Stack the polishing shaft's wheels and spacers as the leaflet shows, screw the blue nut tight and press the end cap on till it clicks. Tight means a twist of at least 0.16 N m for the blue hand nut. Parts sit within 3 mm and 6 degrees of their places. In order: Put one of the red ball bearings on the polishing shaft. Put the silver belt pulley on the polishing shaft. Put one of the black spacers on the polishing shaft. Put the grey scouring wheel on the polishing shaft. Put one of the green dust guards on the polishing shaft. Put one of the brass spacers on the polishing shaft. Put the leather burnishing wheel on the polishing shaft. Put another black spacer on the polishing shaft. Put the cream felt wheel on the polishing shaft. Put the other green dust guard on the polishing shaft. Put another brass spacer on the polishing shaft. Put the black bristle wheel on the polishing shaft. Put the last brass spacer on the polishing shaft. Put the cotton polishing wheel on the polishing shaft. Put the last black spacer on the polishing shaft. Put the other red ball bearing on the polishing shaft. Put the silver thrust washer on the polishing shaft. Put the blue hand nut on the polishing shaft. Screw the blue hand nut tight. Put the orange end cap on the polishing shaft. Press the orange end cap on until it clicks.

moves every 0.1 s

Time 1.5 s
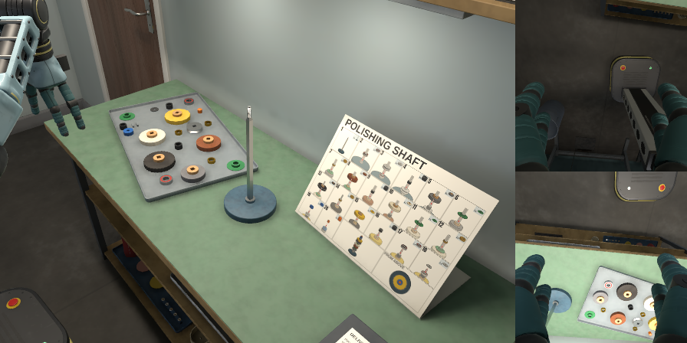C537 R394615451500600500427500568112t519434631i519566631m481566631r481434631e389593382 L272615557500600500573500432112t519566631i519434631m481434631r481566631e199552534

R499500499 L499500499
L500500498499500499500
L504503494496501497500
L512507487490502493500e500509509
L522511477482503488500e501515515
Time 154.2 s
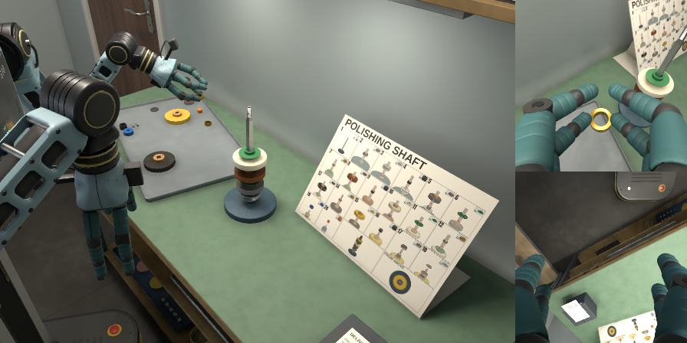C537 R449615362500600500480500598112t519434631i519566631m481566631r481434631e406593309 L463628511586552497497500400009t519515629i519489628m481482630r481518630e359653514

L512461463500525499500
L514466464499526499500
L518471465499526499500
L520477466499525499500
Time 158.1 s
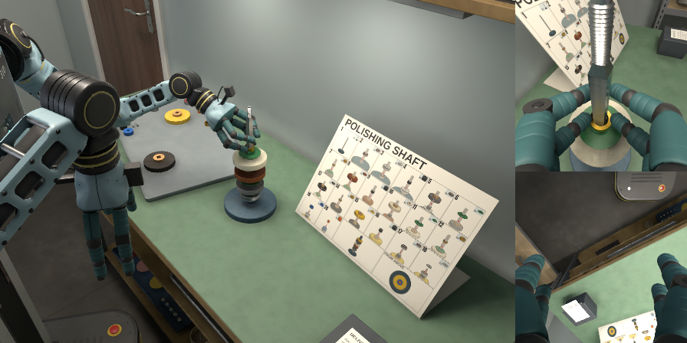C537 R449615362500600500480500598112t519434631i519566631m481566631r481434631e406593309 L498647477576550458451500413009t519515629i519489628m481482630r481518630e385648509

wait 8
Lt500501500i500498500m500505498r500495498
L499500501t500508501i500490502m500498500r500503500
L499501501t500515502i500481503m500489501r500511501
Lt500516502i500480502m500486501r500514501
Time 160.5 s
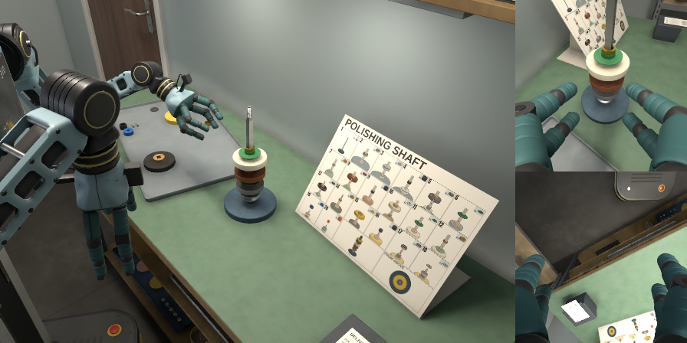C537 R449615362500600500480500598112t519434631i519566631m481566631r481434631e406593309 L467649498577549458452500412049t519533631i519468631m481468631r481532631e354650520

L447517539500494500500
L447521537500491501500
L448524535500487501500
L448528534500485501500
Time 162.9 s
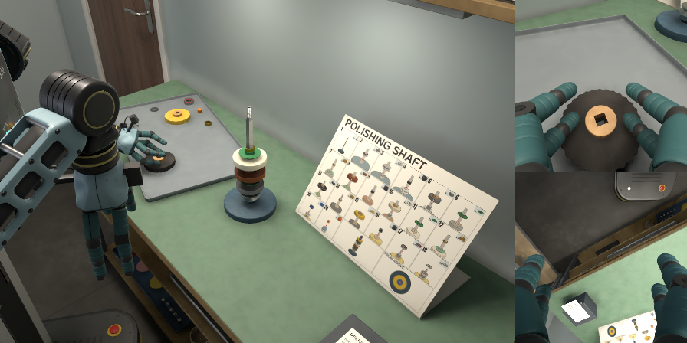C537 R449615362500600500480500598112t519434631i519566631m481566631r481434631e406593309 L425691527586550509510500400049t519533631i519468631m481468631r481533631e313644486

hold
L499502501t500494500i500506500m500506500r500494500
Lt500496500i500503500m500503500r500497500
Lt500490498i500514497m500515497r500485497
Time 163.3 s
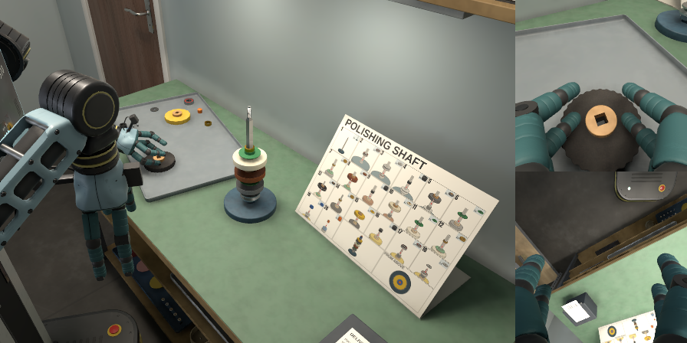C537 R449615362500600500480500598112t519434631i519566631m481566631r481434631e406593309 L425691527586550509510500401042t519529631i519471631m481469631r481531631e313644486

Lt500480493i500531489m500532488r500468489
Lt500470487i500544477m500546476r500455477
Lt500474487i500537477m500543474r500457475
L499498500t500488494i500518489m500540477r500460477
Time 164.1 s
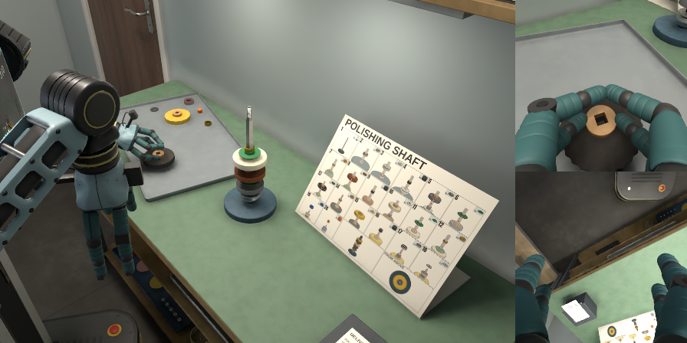C537 R449615362500600500480500598112t519434631i519566631m481566631r481434631e406593309 L425686527586550508509500400000t519511627i519498624m481477630r481523630e312644485

L517457497500511501500m500503502r500497502
L528449495500517502500
L536447492500521502500m500506500r500494500
L543447491500523501500
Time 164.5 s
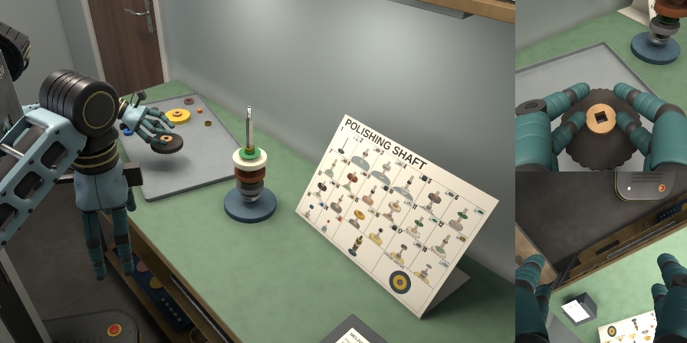C537 R449615362500600500480500598112t519434631i519566631m481566631r481434631e406593309 L435669524585552492490500400024t519520631i519480631m481476632r481524632e317646496

L547448490500524500500m500507499r500493499
L549449490500524499500r500492499
L549449491500525499500m500508498r500492498
L549449493499525499500m500509498r500491498
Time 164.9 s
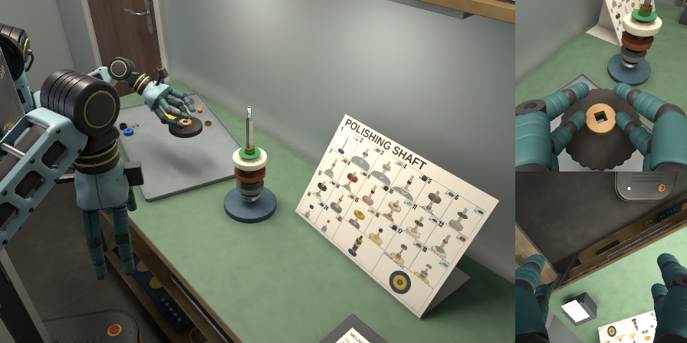C537 R449615362500600500480500598112t519434631i519566631m481566631r481434631e406593309 L452652520579552468463500407025t519520631i519480631m481476633r481524633e335648517

L549449494499525499500m500510497e574484548
L547447496499524498500r500490497e577478539
L546446496499524498500m500511496e578473530
L543445495499524498500r500489496
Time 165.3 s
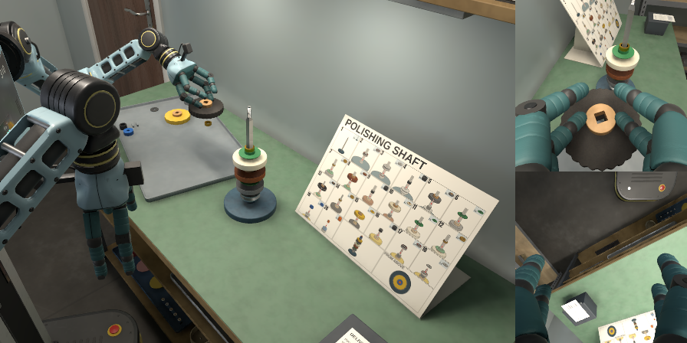C537 R449615362500600500480500598112t519434631i519566631m481566631r481434631e406593309 L468635518567551446438500422025t519520631i519480631m481476632r481524632e360642532

L541446493499525498500m500511496
L537448489499525498500m500512496r500488496
L534451484499525498500r500488496
L531457476500524499500m500513496r500487496
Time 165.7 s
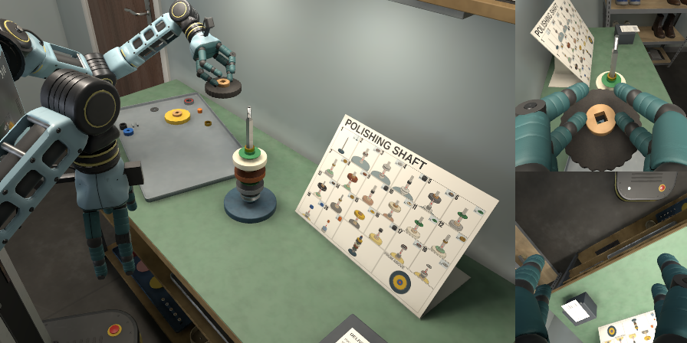C537 R449615362500600500480500598112t519434631i519566631m481566631r481434631e406593309 L480618514549550428417499444025t519520631i519480631m481476632r481523632e385629536

L528463469500523499500m500514496
L522473465500520499500
L516481468500516499500m500515495r500486495
L509490478
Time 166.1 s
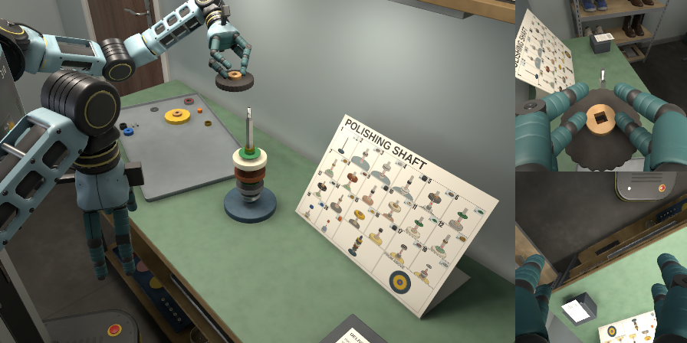C537 R450615362500600500480500598112t519434631i519566631m481566631r481434631e406593309 L488609503531549419407500464025t519520631i519480631m481477632r481523631e403616530

L503495489501504500500m500516495r500485495
hold
Lm500516495r500484495
Lm500517495r500483495
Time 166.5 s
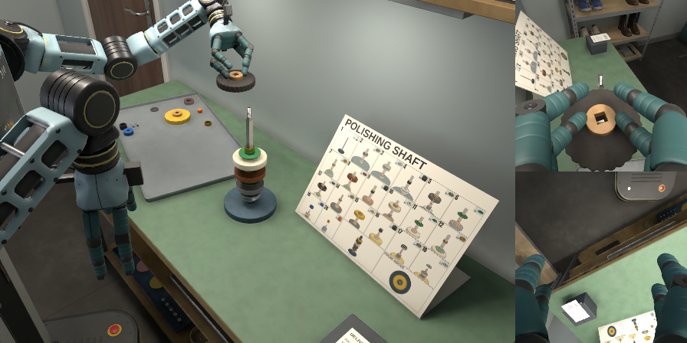C537 R449615362500600500480500598112t519434631i519566631m481566631r481434631e406593309 L488609502529550419406500466025t519520631i519480631m481477631r481523631e405614528

Lm500517494
L500500498m500518494
L503500488r500482494
L508500475m500519494r500481494
L513500459500499499500
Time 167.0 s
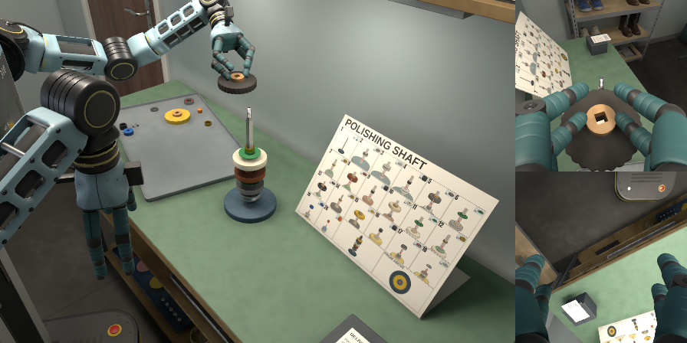C537 R449615362500600500480500598112t519434631i519566631m481566631r481434631e406593309 L490609498529550419406500466025t519520631i519480631m481477631r481523631e406614527

L516500450500498499500r500480494
L516500450m500520493
L513501458
L509502471499499500500m500521493r500479493
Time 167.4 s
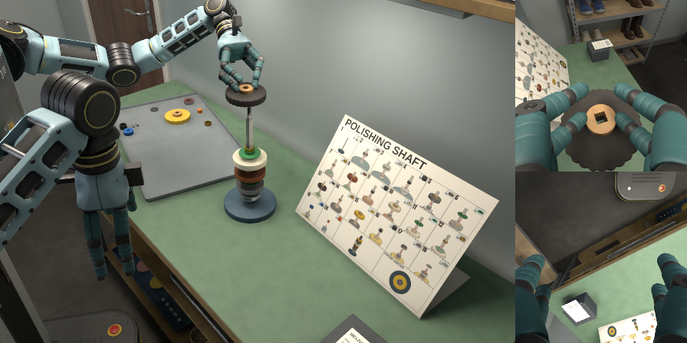C537 R450615362500600500480500598112t519434631i519566631m481566631r481434631e406593309 L496609482531550419406500465025t519520631i519480631m481477631r481523632e410616520

L505505482
L501508492m500522493r500478493
L499511497
L498515500r500477492
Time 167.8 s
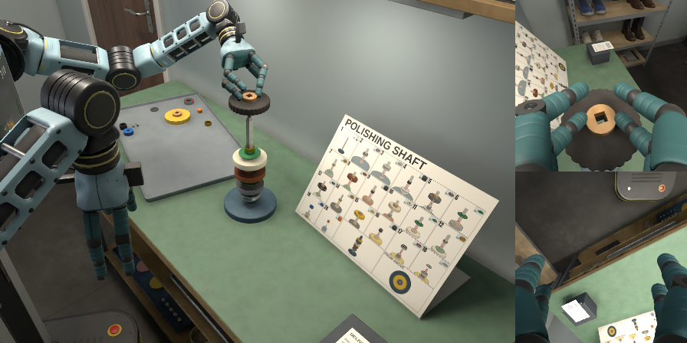C537 R449615362500600500480500598112t519434631i519566631m481566631r481434631e406593309 L497612477531550419407500464025t519520631i519480631m481477632r481523632e411617518

L498519501m500523492
L499521501
L499521501m500524491r500476491
L499519500
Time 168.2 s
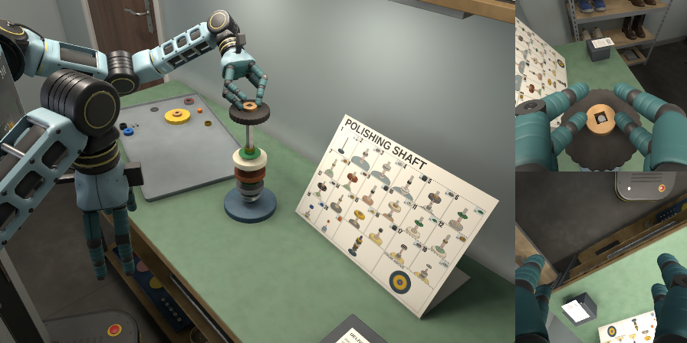C537 R449615362500600500480500598112t519434631i519566631m481566631r481434631e406593309 L497619477531550419407500464025t519520631i519480631m481477632r481523632e409620518

L498515500m500525491
L498509500
L498504501m500525490r500475490
Lm500526490
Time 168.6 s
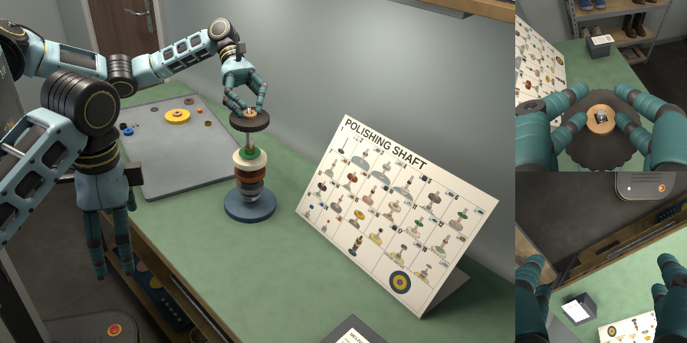C537 R449615362500600500480500598112t519434631i519566631m481566631r481434631e406593309 L497623477531550419407500464025t519520631i519480631m481477632r481523632e408622518

Lr500474490
hold
L499501501m500527489r500473489
L499510500
L499522500
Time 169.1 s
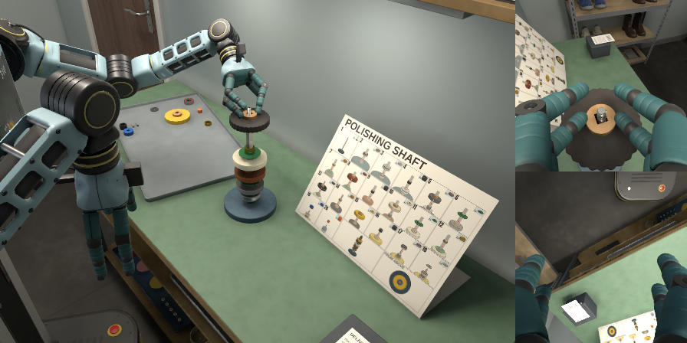C537 R449615362500600500480500598112t519434631i519566631m481566631r481434631e406593309 L497623477531550419407500464025t519520631i519480631m481477632r481523632e408622517

L498535500m500528488r500472488
L498541501
L498538501
L499529501m500529488r500471488
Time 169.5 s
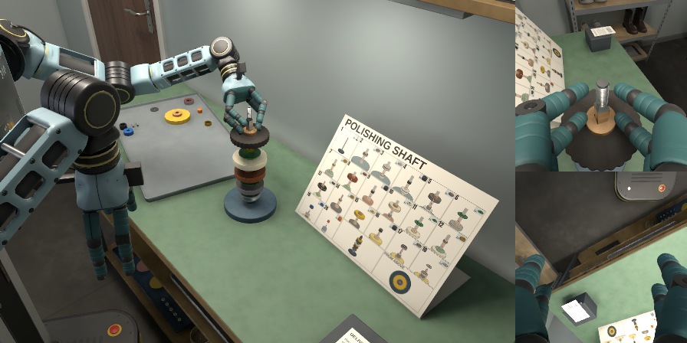C537 R450615362500600500480500598112t519434631i519566631m481566631r481434631e406593309 L497637477531550419407500464025t519520631i519480631m481477632r481523632e406627516

L498516501
L498507500m500529487r500471487
Lm500530487r500470487
hold
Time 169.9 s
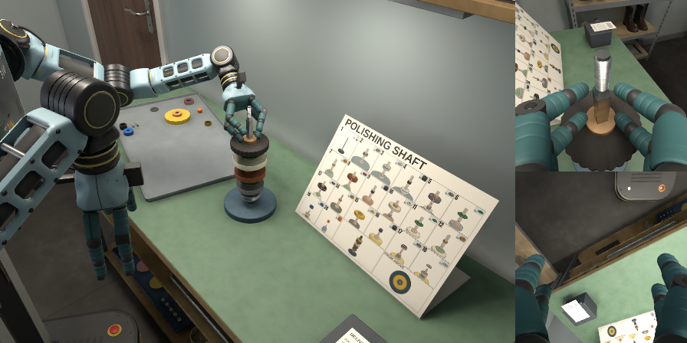C537 R449615362500600500480500598112t519434631i519566631m481566631r481434631e406593309 L497641477531550419407500464025t519520631i519480631m481477632r481523632e405628516

L499499501m500530486
Lm500531486r500469486
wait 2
Lt500507500i500493500m500525488r500475488
L499500500t500512500i500488500m500519490r500481490
L499501500m500518491r500482491
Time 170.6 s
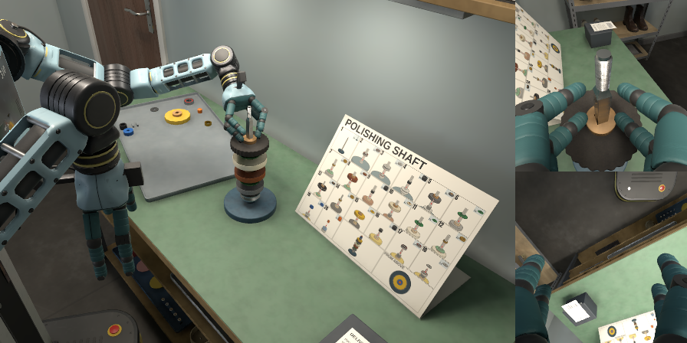C537 R449615362500600500480500598112t519434631i519566631m481566631r481434631e406593309 L497641477531550419407500464031t519524631i519477631m481477631r481523631e405628516

Li500493500m500516492r500484492
L498500501m500514493r500485493
Lm500512494r500487494
L498498502m500511496r500488496
L498497504m500509497r500490497
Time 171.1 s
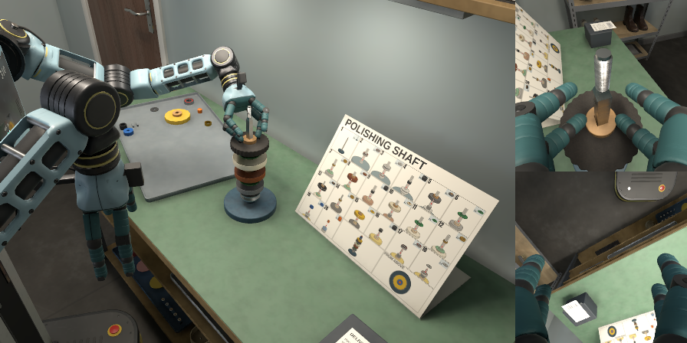C537 R450615362500600500480500598112t519434631i519566631m481566631r481434631e406593309 L497641477531550419407500464048t519532631i519468631m481477629r481523629e405628516

L495495511m500508498r500492498
L491493521500499500500m500506499r500493498
L485493537500495500500m500503500r500496499
L481493549500490500500m500493502r500506502
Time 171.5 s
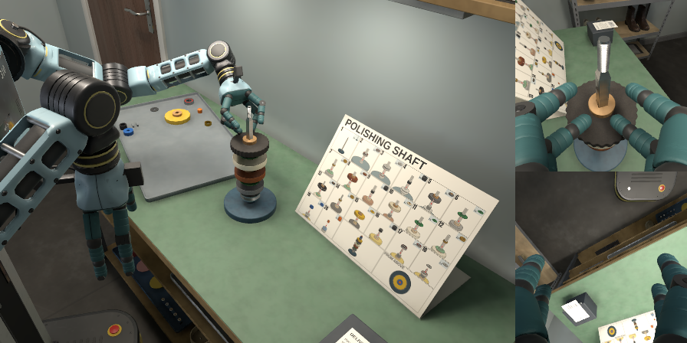C537 R450615362500600500480500598112t519434631i519566631m481566631r481434631e406593309 L495639485534550420408500461048t519532631i519468631m481481628r481518627e403629519

L477495559501484500500m500487503r500512503
L474498564501480500500m500488503r500513503
L473502565500477500500m500491502
L473506566500477500500e451511526
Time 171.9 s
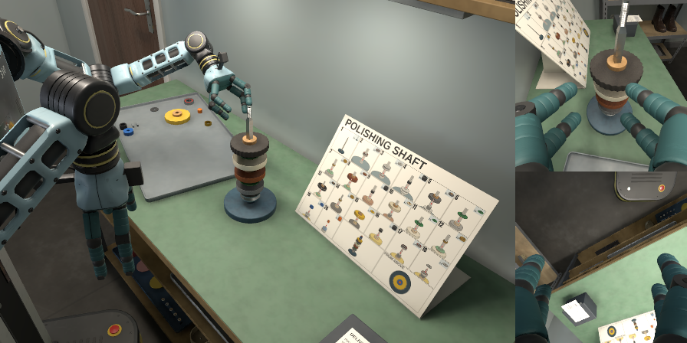C537 R449615362500600500480500598112t519434631i519566631m481566631r481434631e406593309 L487639507552550431420500440048t519532631i519468631m481469631r481531631e389634529

L474511565500477500500
L475515565500477500500
L475518563500477500500
L475520563500477500500
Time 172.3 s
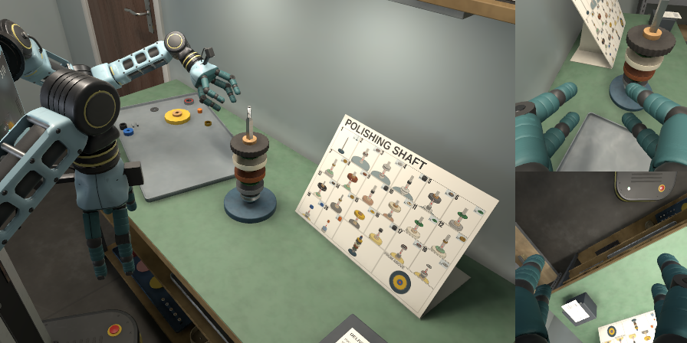C537 R449615362500600500480500598112t519434631i519566631m481566631r481434631e406593309 L479644529568550447439500421048t519532631i519468631m481468631r481532631e373637535

L475522562500477500500
L476524562500477500500
L477526561500477500500
L478528561500477500500
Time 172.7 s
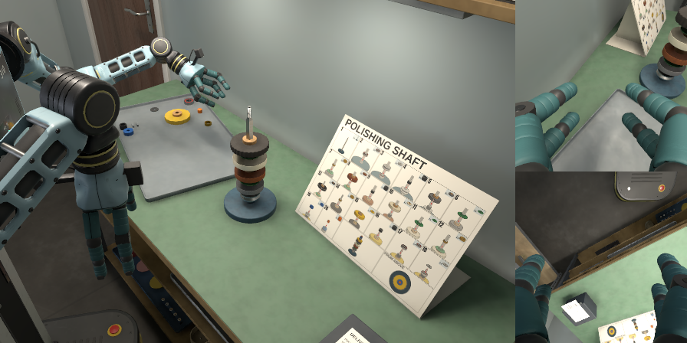C537 R449615362500600500480500598112t519434631i519566631m481566631r481434631e406593309 L471652550580550467461500408048t519532631i519468631m481468631r481532631e360639536

L478530560500477500500
L478532559500476500500
L479535557500476500500
L480538555501476500500
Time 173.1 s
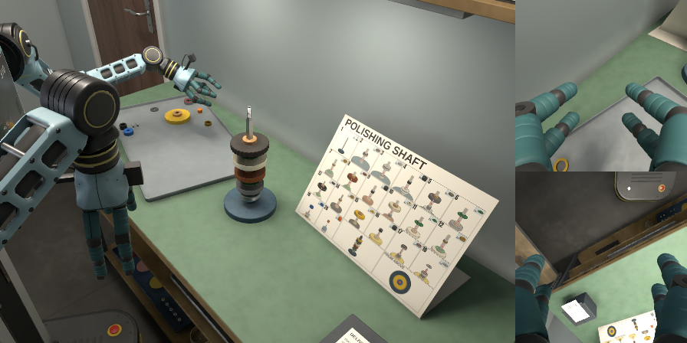C537 R449615362500600500480500598112t519434631i519566631m481566631r481434631e406593309 L464663571586550489487499401048t519532631i519468631m481467631r481532631e354641534

L482543551501476500500
L483547546501477501500
L487545535500480500500
L490539524500484500500
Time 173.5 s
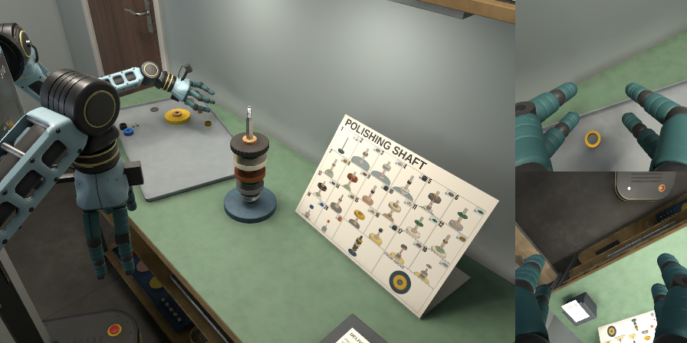C537 R449615362500600500480500598112t519434631i519566631m481566631r481434631e406593309 L459677586586549510512500401048t519532631i519468631m481467631r481532631e354644530

L494525513500490500500
L497513505
L499504501
hold
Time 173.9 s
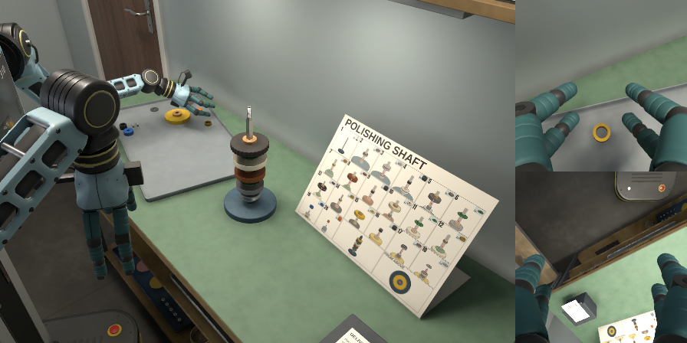C537 R449615362500600500480500598112t519434631i519566631m481566631r481434631e406593309 L458682589585550516518500402048t519532631i519468631m481467631r481532631e355645528

hold
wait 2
L500499499
L500499498
hold
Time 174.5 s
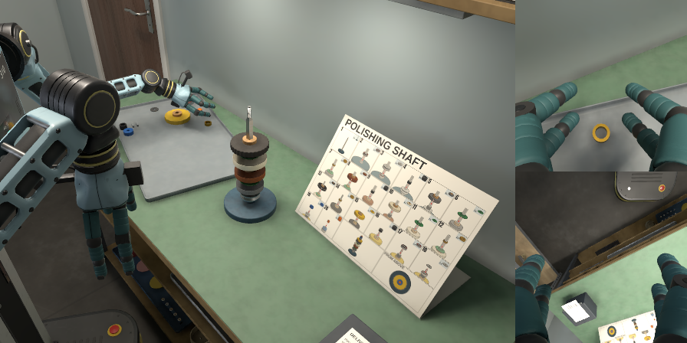C537 R449615362500600500480500598112t519434631i519566631m481566631r481434631e406593309 L458682589585550516518500402048t519532631i519468631m481467631r481532631e355645528

hold
hold
L499509500500499500500t500495500i500505500m500505500r500496500
L498519500t500492499i500512498m500512498r500488498
L498527499t500496500i500504500m500504500r500496500
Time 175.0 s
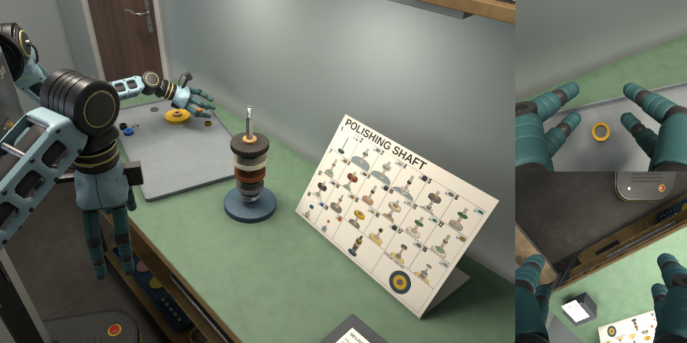C537 R449615362500600500480500598112t519434631i519566631m481566631r481434631e406593309 L458684589585550516519500402044t519530631i519470631m481469631r481530631e356646528

L498528499t500490498i500516496m500517496r500484496
L499524499t500501501i500497501m500498501r500503501
L499519499i500496501
L499511499
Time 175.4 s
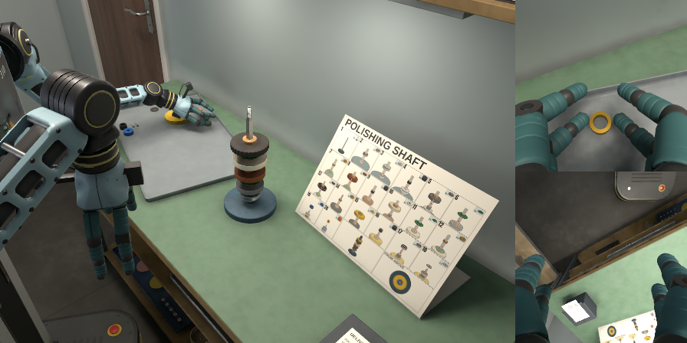C537 R449615362500600500480500598112t519434631i519566631m481566631r481434631e406593309 L458694588585550516519500402033t519525631i519476630m481477631r481524630e360647526

hold
Lm500498500
hold
Lm500498500
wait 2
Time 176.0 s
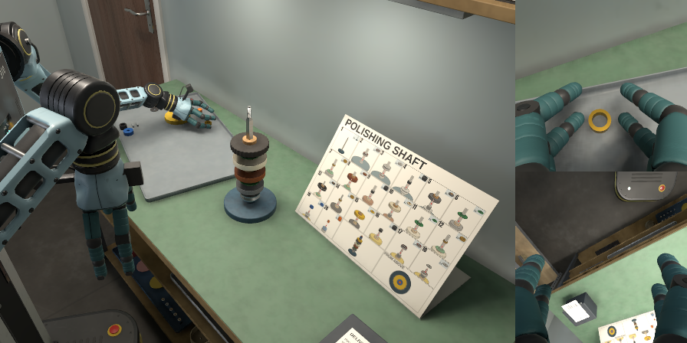C537 R449615362500600500480500598112t519434631i519566631m481566631r481434631e406593309 L458695588585550516519500402038t519527631i519473631m481473631r481527631e360647526

Lt500488500i500512500m500511500r500488500
L499501501
Lt500498500i500502500m500503500r500498500
L499501500t500495498i500508498m500510497r500492498
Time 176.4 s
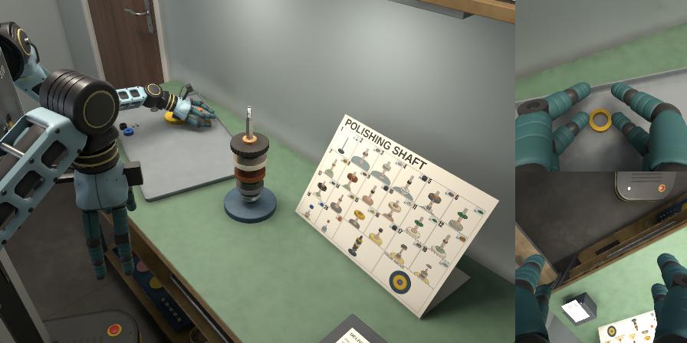C537 R449615362500600500480500598112t519434631i519566631m481566631r481434631e406593309 L458695588585550517519500402022t519519631i519481631m481479631r481520631e360647526

Lt500494498i500509497m500512496r500490497
Lt500493498i500510497r500489497
Lm500511497
Lm500510497
hold
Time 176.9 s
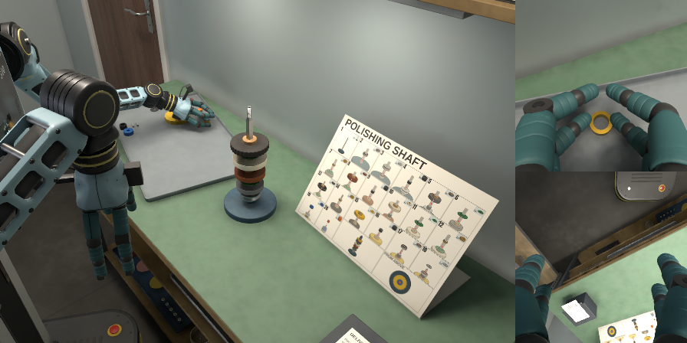C537 R449615362500600500480500598112t519434631i519566631m481566631r481434631e406593309 L458695588585550517519500402006t519512629i519491628m481482631r481518631e360647526

L499500500
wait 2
L499496499
L499491499
L500485500
L500478499
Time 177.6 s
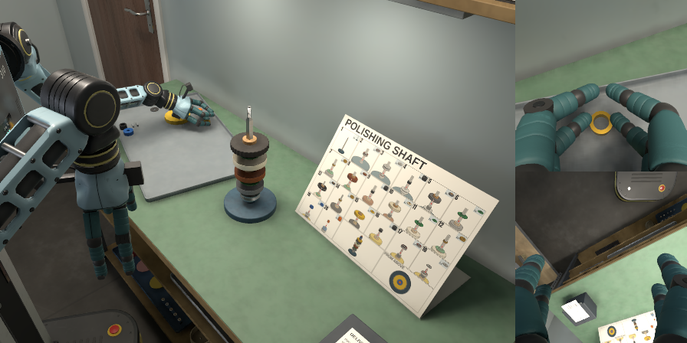C537 R449615362500600500480500598112t519434631i519566631m481566631r481434631e406593309 L458693588585550517519500402006t519512629i519491628m481482631r481518631e359647526

L501470492500499500500
L502462483500498500500
L505454472500496500500
L506451462500496500500
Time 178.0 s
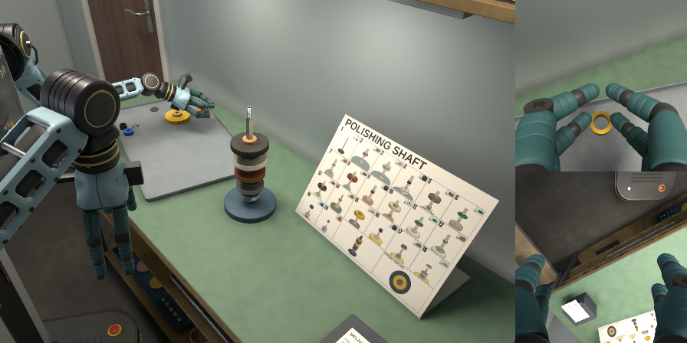C537 R449615362500600500480500598112t519434631i519566631m481566631r481434631e406593309 L458683585585550518521500402006t519512629i519491628m481482631r481518631e353647526

L507451455
L507453450
L507456447
L507459445500502499500
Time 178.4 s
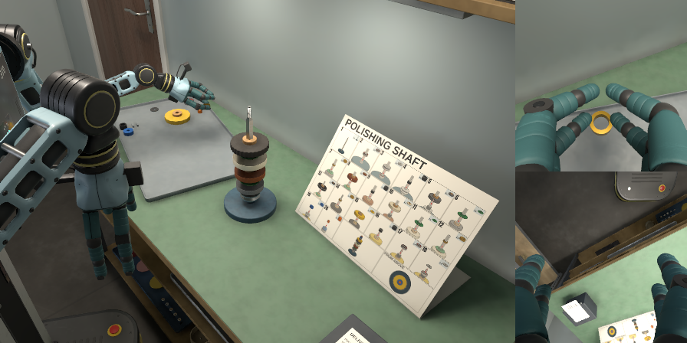C537 R449615362500600500480500598112t519434631i519566631m481566631r481434631e406593309 L461667570584551521524500403005t519512629i519491628m481482631r481518631e349650520

L506462443500504499500
L506464442500506499500
L505465442500508500500
L504465442500510500500e505501497
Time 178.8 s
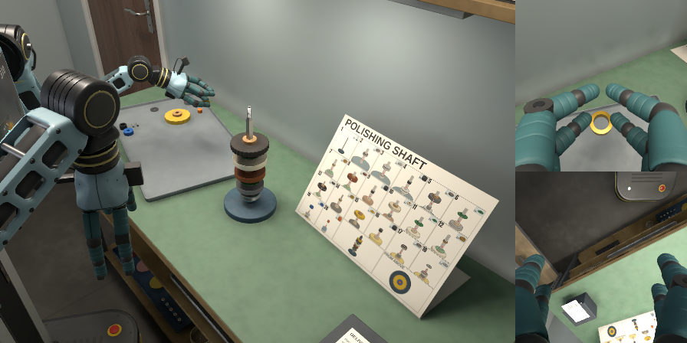C537 R449615362500600500480500598112t519434631i519566631m481566631r481434631e406593309 L463653549585550517519501402005t519512629i519491628m481482631r481518631e349653515

L503465442499512500500e506499501
L502465442499513500500e508498504
L501463442499515499500e513498507
L500462444500517499500e517497510
